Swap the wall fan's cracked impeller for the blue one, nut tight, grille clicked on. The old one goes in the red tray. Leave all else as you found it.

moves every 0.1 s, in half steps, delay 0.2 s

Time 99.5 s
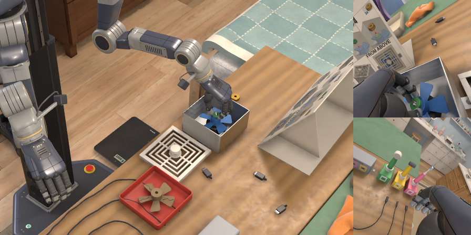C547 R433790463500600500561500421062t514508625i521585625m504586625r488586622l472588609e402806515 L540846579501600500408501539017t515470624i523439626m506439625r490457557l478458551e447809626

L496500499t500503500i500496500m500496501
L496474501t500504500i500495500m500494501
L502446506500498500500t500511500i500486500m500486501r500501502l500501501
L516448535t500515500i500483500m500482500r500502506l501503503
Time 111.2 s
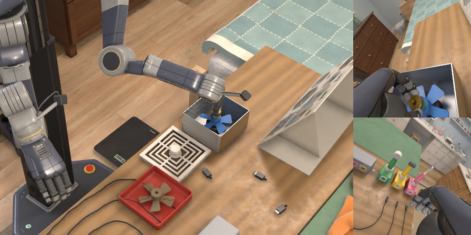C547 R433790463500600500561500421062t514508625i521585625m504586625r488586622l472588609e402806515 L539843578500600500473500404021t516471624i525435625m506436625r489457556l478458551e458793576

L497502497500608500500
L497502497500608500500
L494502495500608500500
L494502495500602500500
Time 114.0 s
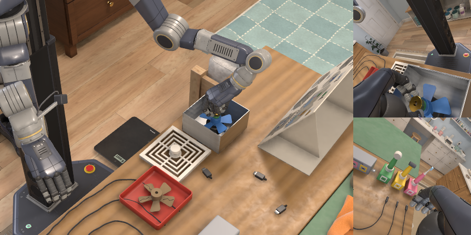C547 R433789463500600500562500421062t514508625i521585625m504586625r488586622l472588609e401806515 L539843578500600500598500518022t518474624i523436625m506438624r489457556l478458551e498793612

hold
hold
L496500499500500500500
Lt498477493i499511497
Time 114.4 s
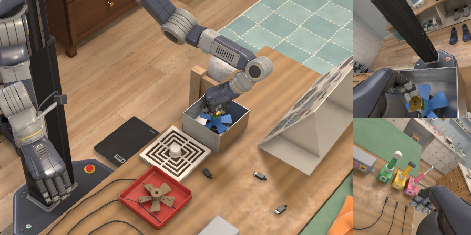C547 R433790463500600500561500421062t514508625i521585625m504586625r488586622l472588609e401806515 L539843578500600500600500494022t517473624i523436625m506437624r489457556l478458551e504788614

Lt498482495i499508498m500504499
L496502499t500494499i499503500m500502500
L496504499502498499500t501501500i499499500m500499500
L498506501t501502500i499498500m500498500
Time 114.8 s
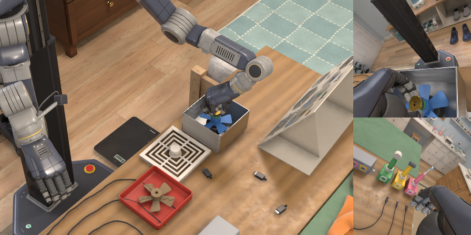C547 R433790463500600500561500421062t514508625i521585625m504586625r488586622l472588609e401806515 L539843578500600500600500494022t516473624i524436626m506437625r489457556l478458551e504788614

L498506501502494499500t500503500i500497500m500497500
L498504501502472499500t500504500i500496500m500496500
L498500501499446498500t499506500i500493500m500493500r500502504l500500503
L496500501499420498500t499503499m500494500r500501503l500501503
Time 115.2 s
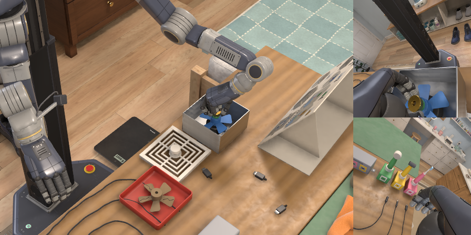C547 R433790463500600500561500421062t514508625i521585625m504586625r488586622l472588609e401806515 L539844578500600500600500499028t517476625i523433626m506434625r489457556l478458551e504788614

L496500501500402500500m500496500r500502506l501502506
L496500499500394500500t499500500m500498500r500500504l501501503e444542544
L496500499502394499500r500500504l500500503
L498500499502394499500r500500502l500500502
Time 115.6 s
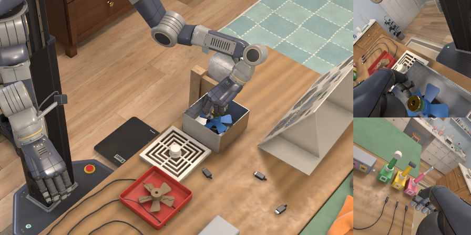C547 R433789463500600500562500421062t514508625i521585625m504586625r488586622l472588609e401806515 L540844578500600500581500559038t516480624i523426626m506427625r490459561l478460556e495796620

L498502499500392500500r500500502
L496502499500392500500r500500502
L496502499502394499500l501500501
L496502499502394499500r500501501
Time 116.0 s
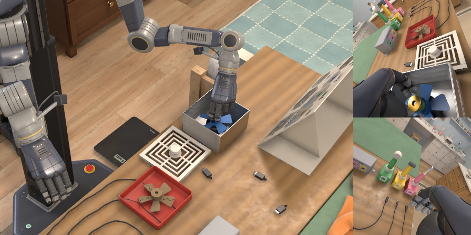C547 R433790463500600500561500421062t514508625i521585625m504586625r488586622l472588609e401806515 L540844578500600500511500599039t515481624i523426626m506427625r490459564l478460558e476806624

L498502499502394499500
L497504497502402499500l500501501
L496504495502410499500
L494504495502412499500
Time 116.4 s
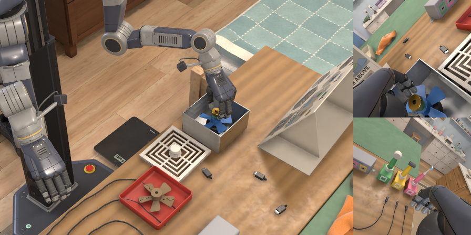C547 R433790463500600500561500421062t514508625i521585625m504586625r488586622l472588609e401806515 L540843579500600500436500576039t515481624i523426626m506427625r490460566l479460559e454810624

L494504495502414499500
L496504495502414499500
L496504495502410501500
L498502494501408502500
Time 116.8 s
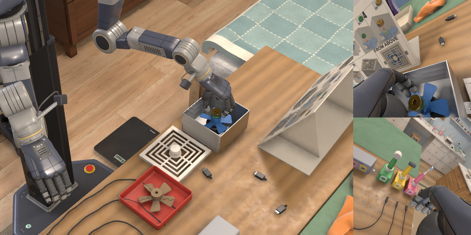C547 R433790463500600500562500421062t514508625i521585625m504586625r488586622l472588609e402806515 L539843579500600500402500520039t515481624i523426626m506427625r490460566l478461560e448809626

L498502494501402502500
L496504495502396501500
L497502497502392501500
L499500496501394502500
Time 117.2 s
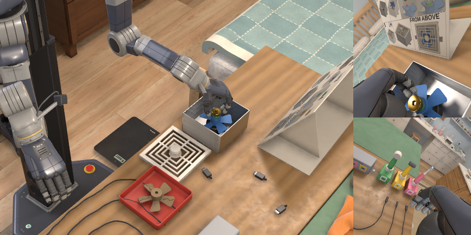C547 R433790463500600500562500421062t514508625i521585625m504586625r488586622l472588609e402806515 L539844579501600499414500450039t515481624i523426626m506427625r490460566l478461560e460809622

L496500495501416504500
L495500497501444504500e545480474
L495500497501458502500
L498500499501462502500e522488481
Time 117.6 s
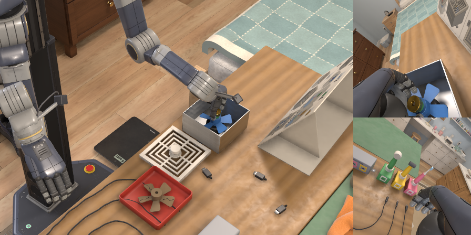C547 R433790463500600500562500421062t514508625i521585625m504586625r488586622l472588609e401806515 L540844578501600500466500406039t515481624i523426626m506427625r490460566l478461560e476804608

L499500498501462502500e501490462
L499500498500460500500e491486446
L497502497500454500500e493478440
L497502497500448500500e505470438
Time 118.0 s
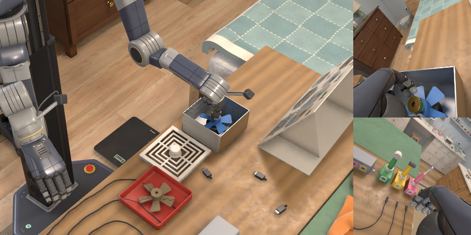C547 R433789463500600500562500421062t514508625i521585625m504586625r488586622l472588609e401806515 L540843579500600500495500400039t515480624i523426626m506427625r490460566l478461560e479801601

L496502499500446500500e515466445
L496502501500438500500e531456449
L498500501500416500500e552440451
L497500497500416500500e559442468
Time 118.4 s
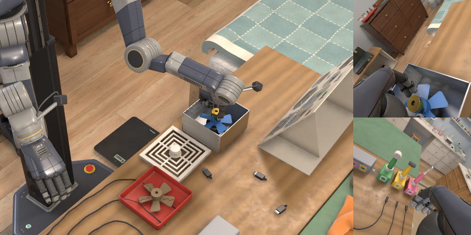C547 R433790463500600500561500421062t514508625i521585625m504586625r488586622l472588609e401806515 L540844579500600500535500406039t515480624i523426626m506427625r490460566l478461560e477795586

L494500495500454500500
hold
L496500499500498500500
hold
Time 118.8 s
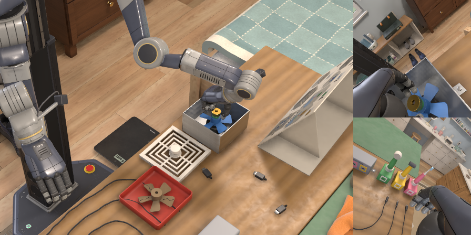C547 R434790463500600500562500421062t514508625i521585625m504586625r488586622l472588609e401806515 L540844578500600500573500431039t515480624i523426626m506427625r490460566l478461560e483785577

hold
hold
hold
L498500501
L499500502
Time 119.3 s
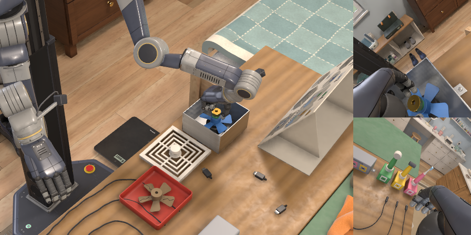C547 R433790463500600500561500421062t514508625i521585625m504586625r488586622l472588609e401806515 L539844578500600500573500432039t515480624i523426626m506427625r490460566l478461560e483785577

hold
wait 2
Lt500495500i500507499m500504500
L496500499500502500500e518494505
Lt500495500i500506500m500504500e517492501
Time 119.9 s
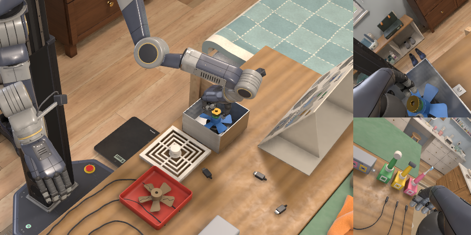C547 R433790463500600500562500421062t514508625i521585625m504586625r488586622l472588609e401806515 L540844579500600500573500432039t515480624i523426626m506427625r490460566l478461560e483785577

L497500497t500496500i500504500m500504500
Lt500496500i500504500m500504500
L498502499500502500500t500495500m500504500
Lt500499500i500501500m500501500
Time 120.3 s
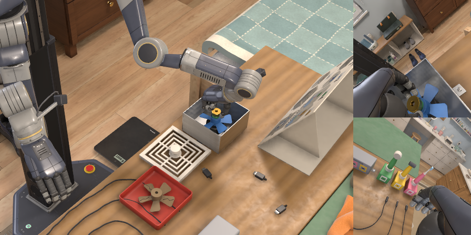C547 R433790463500600500562500421062t514508625i521585625m504586625r488586622l472588609e402806515 L540844579500600500572500431027t515475624i523434625m506432625r490460566l478461560e483784576

L496500499500506500500t500491498i500505499m500503499r500500499l501499499
L496500499501528498500t501483495i499509497m500507497r500500497l501500497
L498502499502554499500t501478493i499511497m500509496l501500497
L496502499500578500500r500500497l501500497
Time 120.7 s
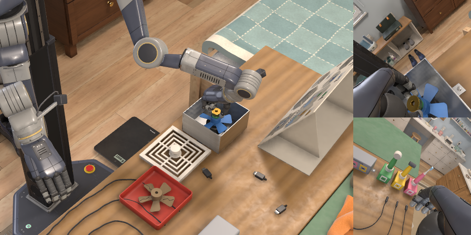C547 R433789463500600500561500421062t514508625i521585625m504586625r488586622l472588609e402806515 L540843579500600500571500429025t516473625i524435626m506433625r490460566l479461560e482785576

L496500499500598500500t501479493i498511497m499510497r500500497l501499497
L496500499500606500500e437560556
L496502501500608500500r500500497l500500498
L496500501502608499500l500500498
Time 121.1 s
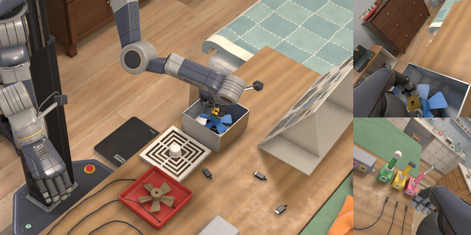C547 R433790463500600500562500421062t514508625i521585625m504586625r488586622l472588609e402806515 L540844578500600500522500402022t516472624i524437625m506434625r490460562l479461556e472793580

L496500501502606499500r500499497l500500498
L496502501500606500500
L496502501500608500500t498478493r500499498l500499499
L497500503499608498500
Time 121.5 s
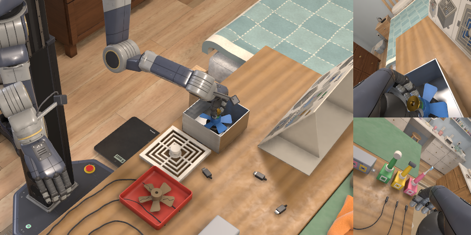C547 R433790463500600500561500421062t514508625i521585625m504586625r488586622l472588609e402806514 L540844578500600500443500418021t518472624i524437625m505435625r490460559l479460553e458805598

L497500503499606498500
L497500503500596500500r500499499l500499499
L497500503500588500500
L499500502499584498500
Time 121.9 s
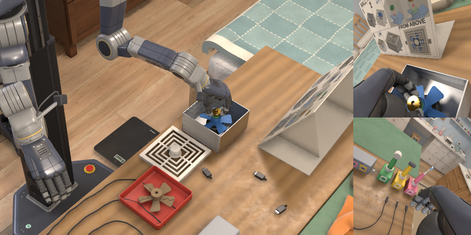C547 R433790463500600500562500421062t514508625i521585625m504586625r488586622l472588609e402806514 L540844578500600500401500485021t518472624i524436625m505435625r490459557l478459552e451810619

L499500504499582498500t497479493m501509496r499499499
L499502504498582501500
L499502504498584501500
L501500504498588499500
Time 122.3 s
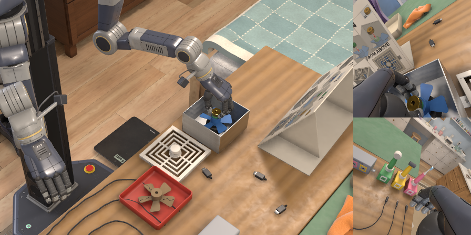C547 R433790463500600500562500421062t514508625i521585625m504586625r488586622l472588609e402806514 L539844578500600501413499549021t517472624i524436626m506435625r490458556l478458551e448810624

L501500502500592500500
L502500501500600500500
L502500501498606501500
L502500501498606501500
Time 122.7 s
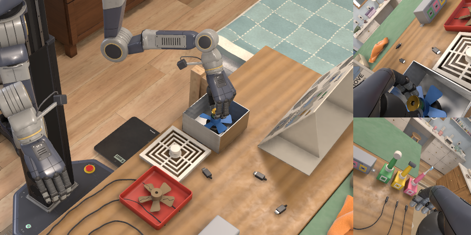C547 R433790463500600500561500421062t514508625i521585625m504586625r488586622l472588609e402806515 L539844578500600501463499593021t516472624i524436625m506434625r489457556l478458551e456809613

L502500499500606500500
L502500499500606500500
L502498499501592502500
L501498498501566502500
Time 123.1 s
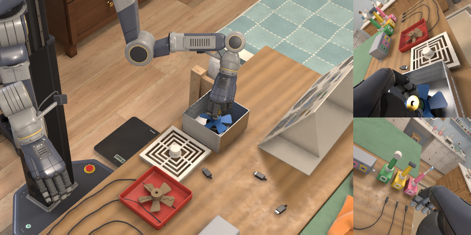C547 R433789463500600500562500421062t514508625i521585625m504586625r488586622l472588609e402806515 L539844579501600500542499591021t516472624i524436625m506434625r489457556l478458551e476803604

L501498498500548500500t497480493r500499500
L501498496499542498500e554476536
L501498496500540500500e558476556
L501498496500544500500e562470555
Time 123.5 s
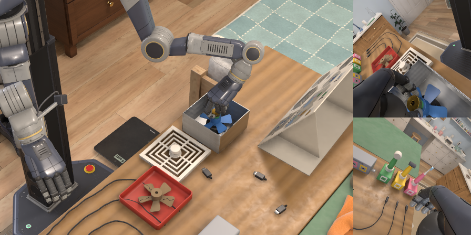C547 R433790463500600500562500421062t514508625i521585625m504586625r488586622l472588609e402806515 L539844579500600500583500555021t516471624i524436625m506434625r489457556l478458551e488797602

L499498496500554500500e563462546
L499500496500562500500e563454538
L499500496500558500500e556456527
L499498496498532501500
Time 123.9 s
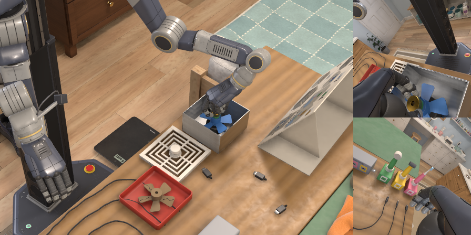C547 R433789464500600500562500421062t514508625i521585625m504586625r488586622l472588609e402806515 L539844579500600500598500521022t516472624i524436625m507434625r490457556l478458551e497793611

hold
L497498497500500500500
hold
Lt498485496i499507498m500507498
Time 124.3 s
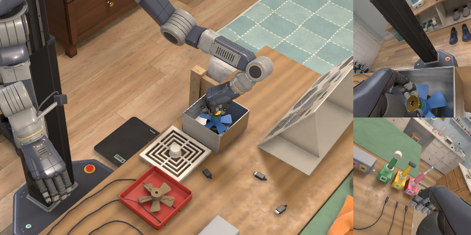C547 R433790463500600500562500421062t514508625i521585625m504586625r488586622l472588609e402806515 L540844579500600500600500494021t516472624i524437625m507434625r490457556l478458551e503789613

L497500497t500496499i500502499m500502499
Lt500501500i500499500m500499500
Lt500502500i500498500m500498500
L497500497500490500500t500503500i499497500m500497500
L498500499500468500500t499504500i499495500m500496500
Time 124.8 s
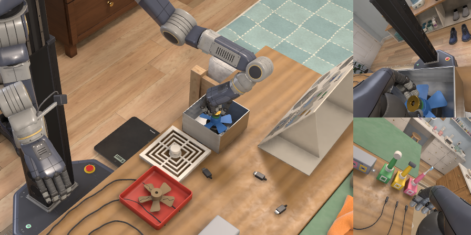C547 R433789463500600500561500421062t514508625i521585625m504586625r488586622l472588609e402806515 L540844579500600500600500494025t516473624i525435625m507433625r490457556l478458551e503789613

L498500501500442500500t499506500i499491500m500495500r500500503l500501501
L496500501500418500500i500494500r500502506l501502505
L496500499500400500500t499502500r501504505l501501504
L496500499499394498500r500502505l500501503
